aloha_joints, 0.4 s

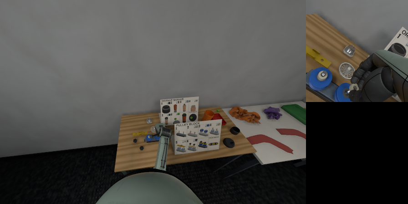R joints 17 4 99 13 -67 -20, 595 -94 112, 2 0 -100, 100 4 2, 14, tips 20 40 148, 30 73 149, 8 73 149, -13 52 67. Torso joints 841. Base. Head -5 43. Camera 112 -7 976, 72 -6 -69, -8 -100 0
[0.297, 0.069, 1.720, 0.225, -1.163, -0.356, 0.12, 0.020, 0.040, 0.148, 0.030, 0.073, 0.149, 0.008, 0.073, 0.149, -0.013, 0.052, 0.067, 0.841, 0.000, 0.000, 0.000, -0.080, 0.758]

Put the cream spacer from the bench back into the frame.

[0.295, 0.062, 1.702, 0.227, -1.140, -0.361, 0.00, 0.021, 0.049, 0.145, 0.029, 0.067, 0.148, 0.008, 0.069, 0.147, -0.013, 0.052, 0.067, 0.841, 0.000, 0.000, 0.000, -0.080, 0.759]
